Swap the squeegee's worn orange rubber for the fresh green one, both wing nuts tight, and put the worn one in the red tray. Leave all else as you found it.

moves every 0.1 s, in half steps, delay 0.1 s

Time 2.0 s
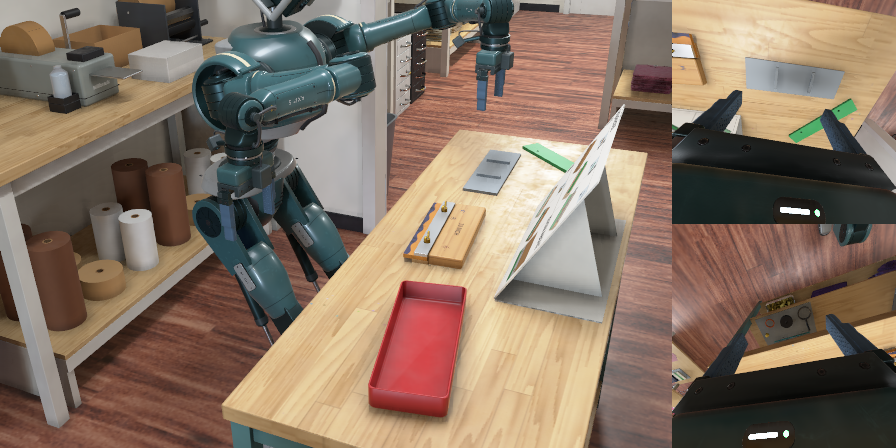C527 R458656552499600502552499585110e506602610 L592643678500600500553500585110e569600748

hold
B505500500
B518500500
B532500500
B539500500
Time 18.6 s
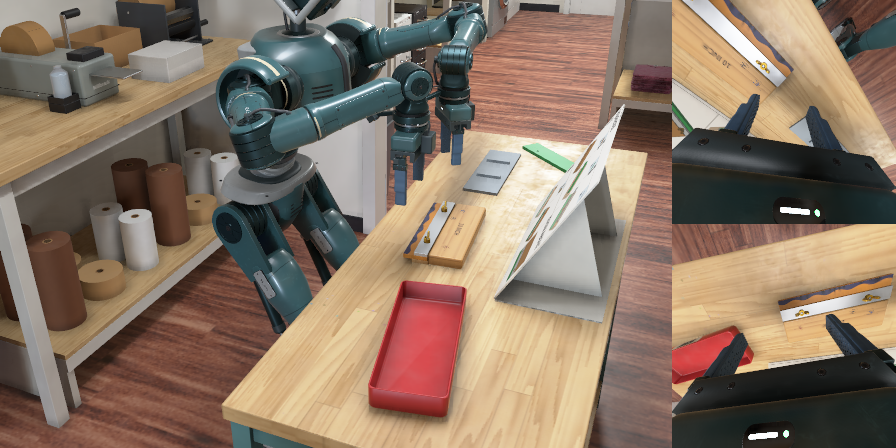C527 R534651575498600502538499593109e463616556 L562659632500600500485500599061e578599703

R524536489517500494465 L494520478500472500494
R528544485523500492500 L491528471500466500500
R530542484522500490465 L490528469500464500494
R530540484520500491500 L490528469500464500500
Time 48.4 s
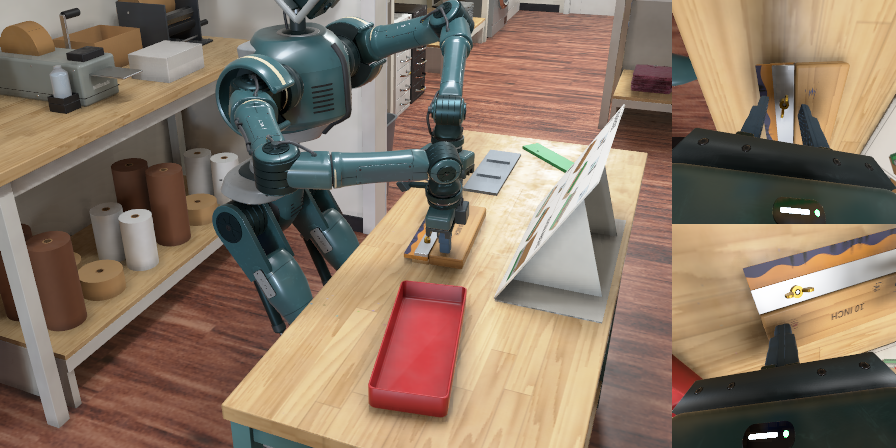C527 R552682571508596526536473589000e471630558 L556682615500600500579499439043e566595686

L500502500500566500500
L500502500500594500500
L501500497500604500500
L502502499500604500500
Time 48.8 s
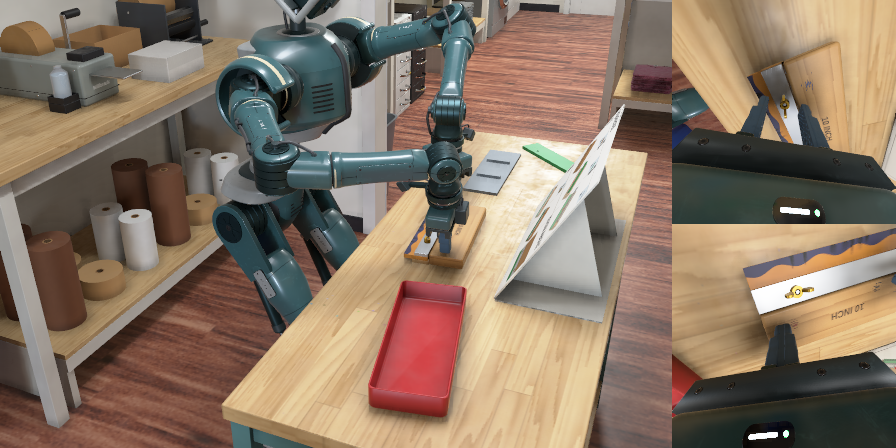C527 R552682571508596526536473589000e471630558 L555682616500600499538499408043e568598687

L502500499500604500500
L500500500500604500500
L501500497500604500500
L502502499500604500500
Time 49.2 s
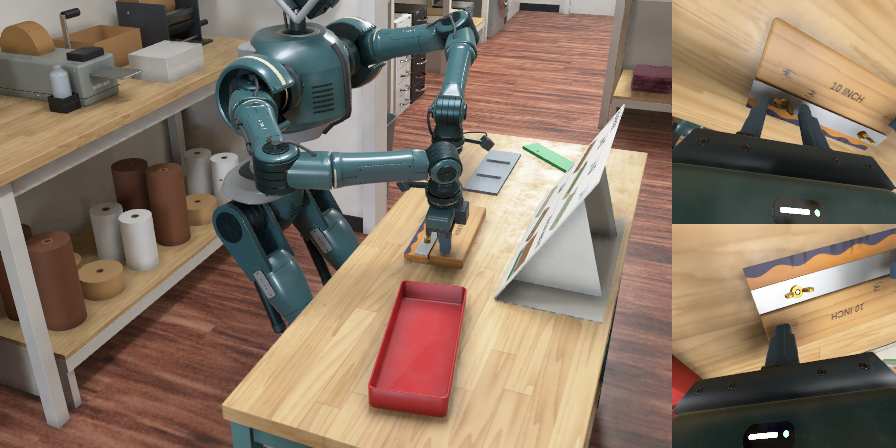C527 R552682571508596526536473589000e471630558 L554682617500600500453500412043e571603688

L501502497500604500500
L499502498500604500500
L499500498500604500500
L500502500500604500500
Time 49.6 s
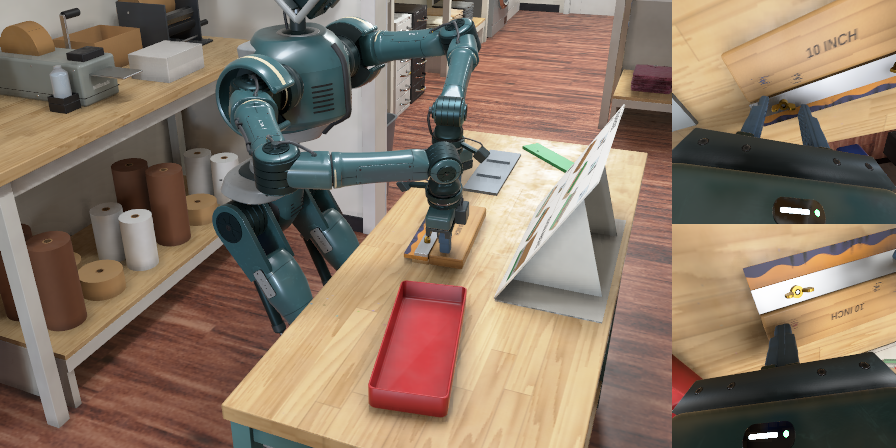C527 R552682571508596526536473589000e471630558 L554682619499600500404500471043e572606688

L500502500500604500500
L501502502500604500500
L502502499500604500500e503508501
L502502499500580500500
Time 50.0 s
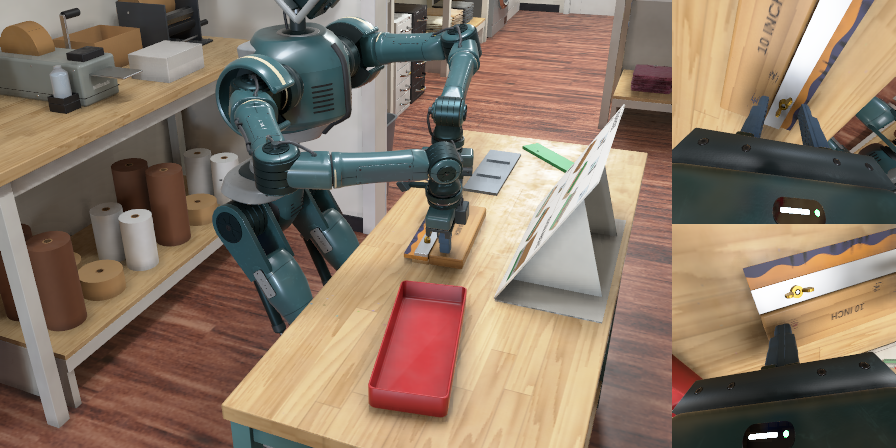C527 R552682571508596526536473589000e471630558 L556682620500600500408500538043e573609689

L499502498500540500500
hold
L500500500
hold
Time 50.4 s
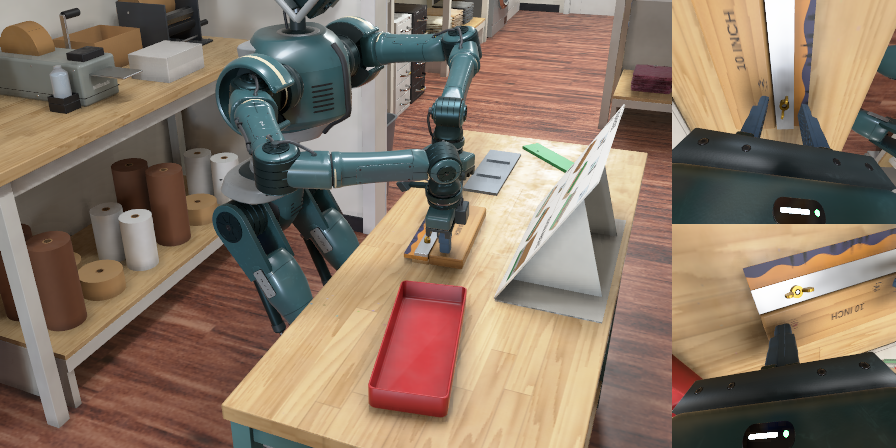C527 R552682571508596526536473589000e471629558 L556682620500600500422500562043e573610689

L500500500500498500460
L499500498500500500460
L502500499500500500460
L502500499500500500467
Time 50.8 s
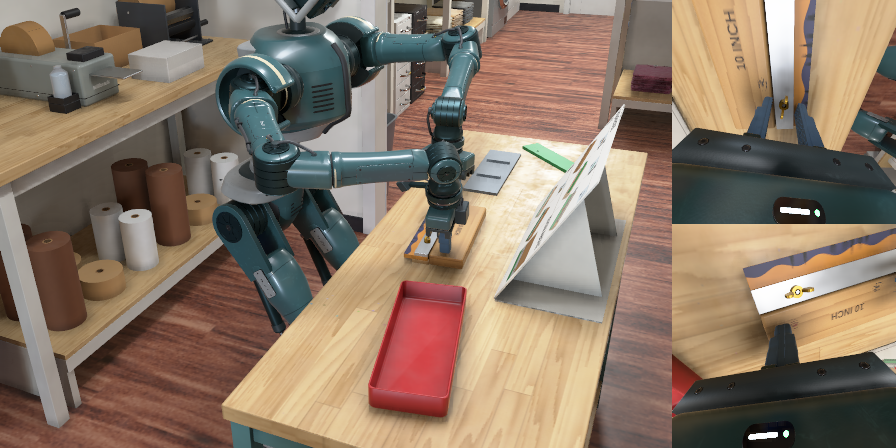C527 R552682571508596526536473589000e471629558 L557682620500600500421500562019e573609689

hold
hold
hold
hold
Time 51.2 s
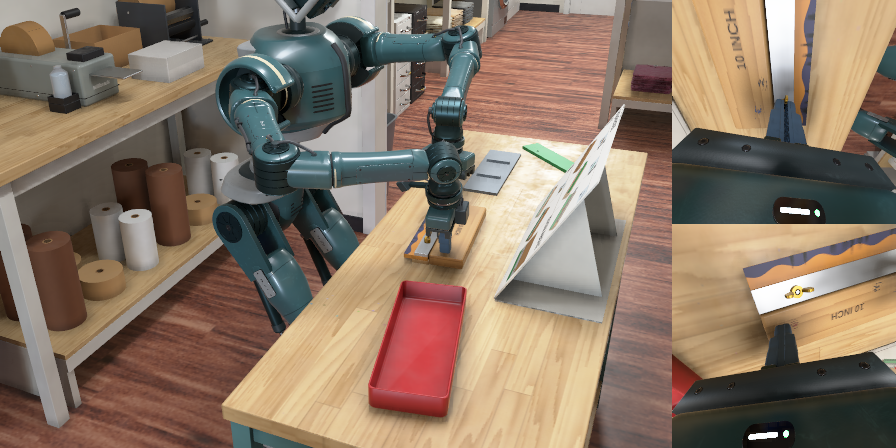C527 R552682571508596526536473589000e471629558 L557682620500600500421500562003e573609689

L499502498500476500500
L500500500500434500500
L500500500500406500500
L499500498500398500500
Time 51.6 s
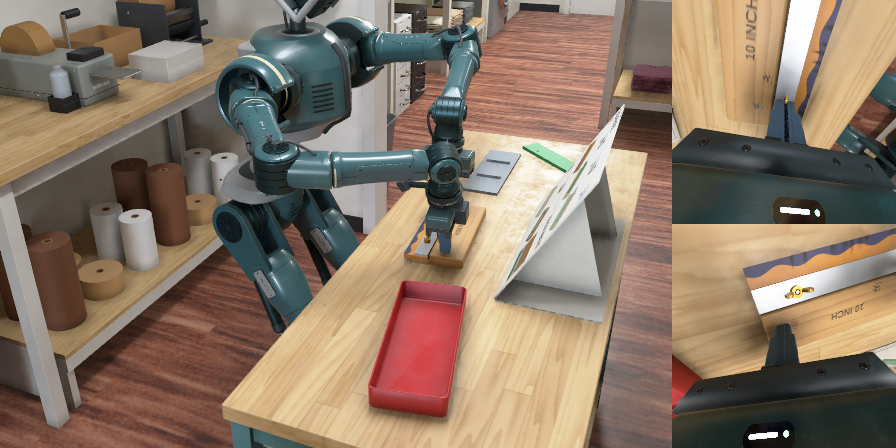C527 R552682571508596526536473589000e471629558 L555682620500600500403500525003e573608689

L499500498500396500500e493484494
L499500498500396500500
L499500498500396500500
L499500498500396500500
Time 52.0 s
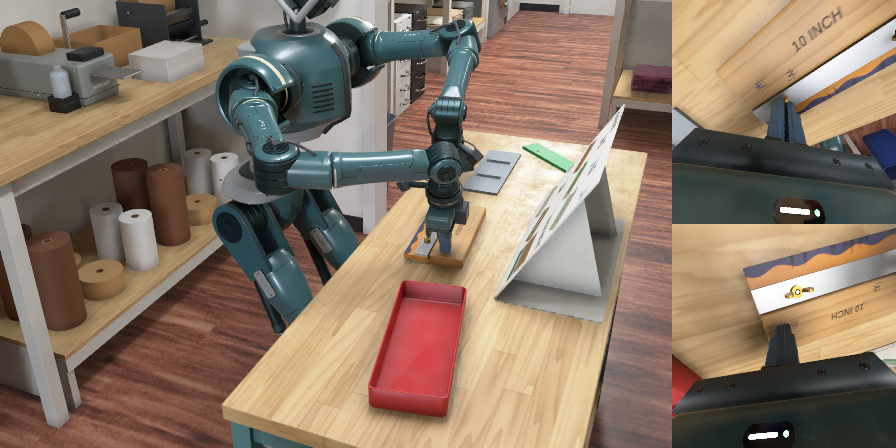C527 R552682571508596526536473589000e471630558 L554682619500600500414500449003e572605688

L499500498500396500500
L502498499500396500500
L502498499500394500500e489476496
L502498499500394500500
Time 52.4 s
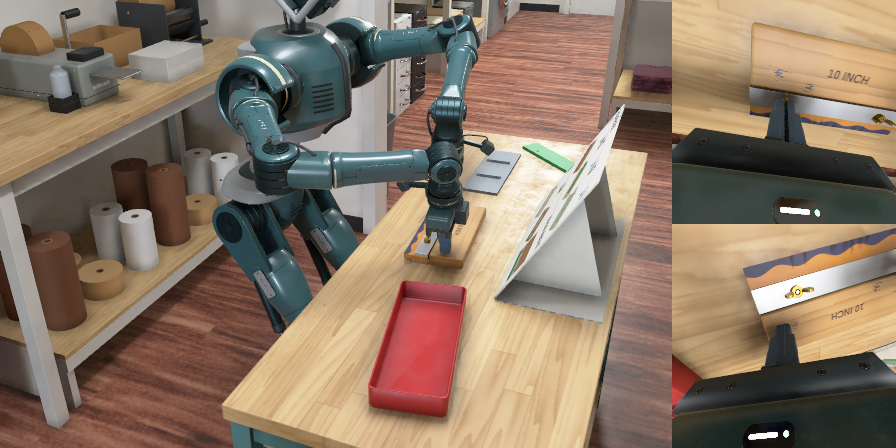C527 R552682571508596526536473589000e471630558 L554682617500600500475500403003e570602688

L500498500500396500500
L500498500500396500500
L500498500500396500500
L500498500500396500500
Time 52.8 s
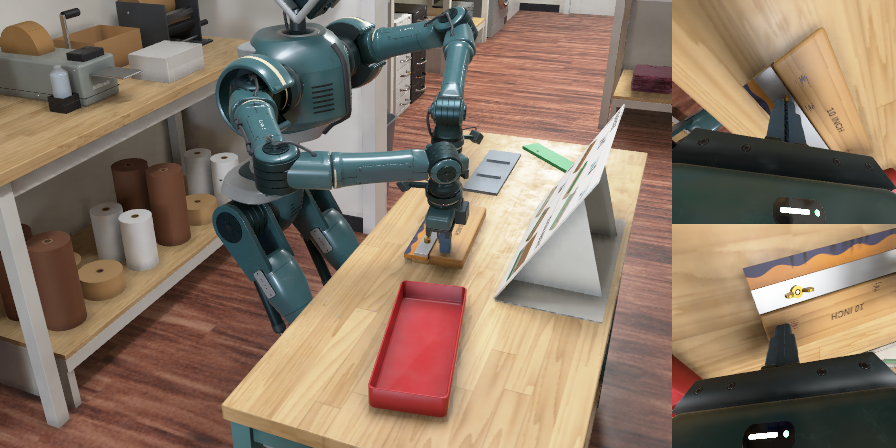C527 R552682571508596526536473589000e471630558 L555682615500600499551499414003e568598687

L500498500501420502500
L501498502501460502500
hold
hold
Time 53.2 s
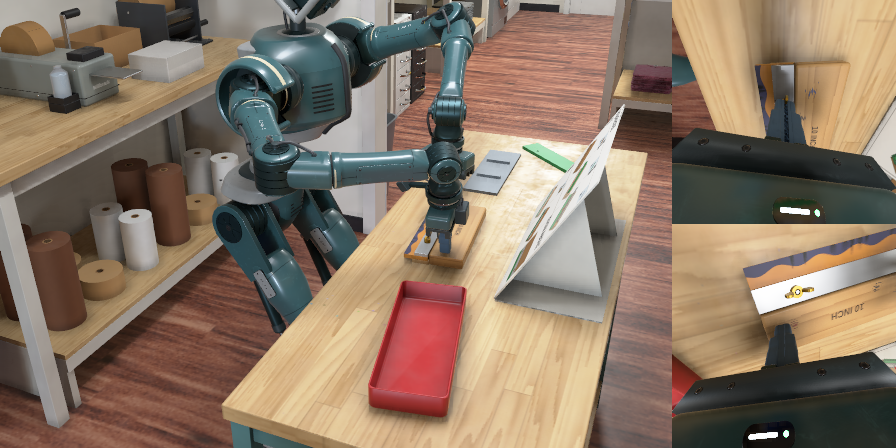C527 R552682571508596526536473589000e471630558 L556682615500600500579500438003e567596686

L501498502500500500540
hold
hold
hold
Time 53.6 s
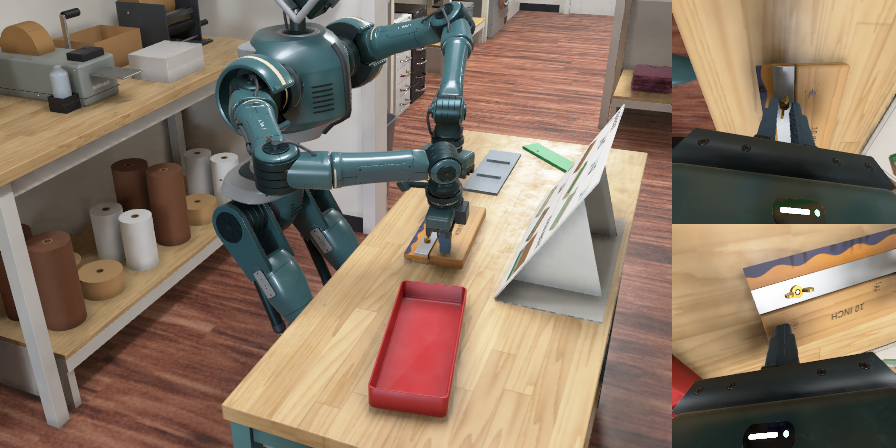C527 R552682571508596526536473589000e471630558 L556682615500600499579499439031e567595686

hold
hold
L501500497500508500500
L499500498500544500500
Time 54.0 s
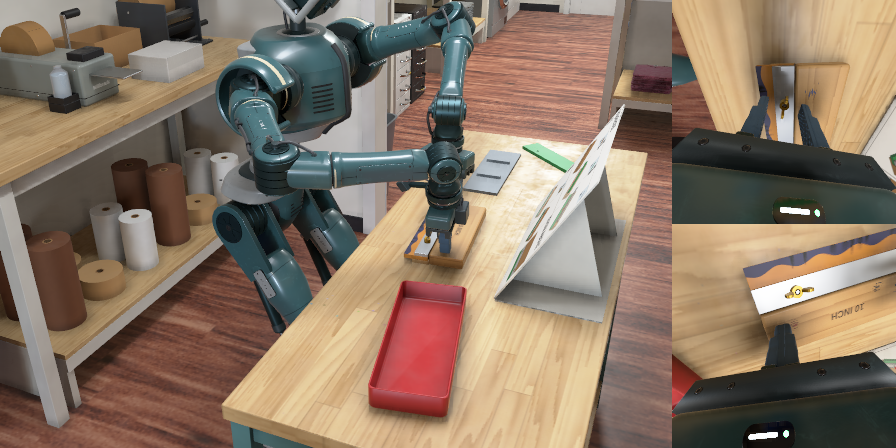C527 R552682571508596526536473589000e471630558 L556682615500600499575499433043e567596686

L499500498500584500500
L500502500500602500500
L500502500500604500500
L500502500500604500500
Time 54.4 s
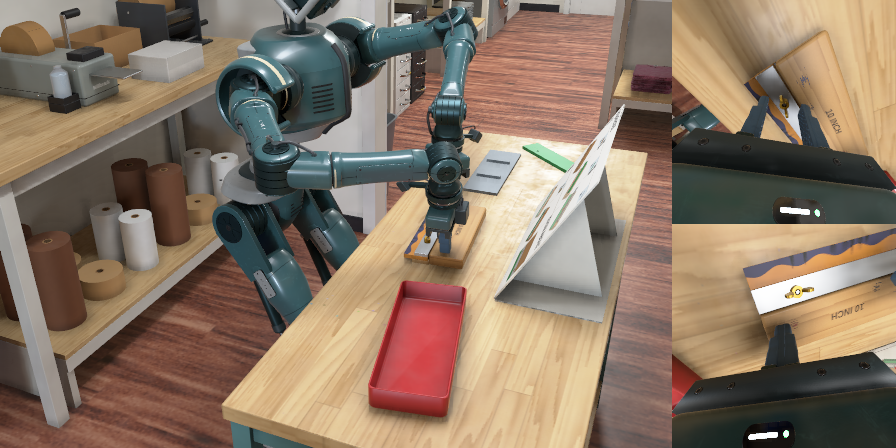C527 R552682571508596526536473589000e471630558 L554682616500600499519499402043e569600687

L502502499500604500500
L502502499500604500500
L502502499500604500500
L500500500500604500500
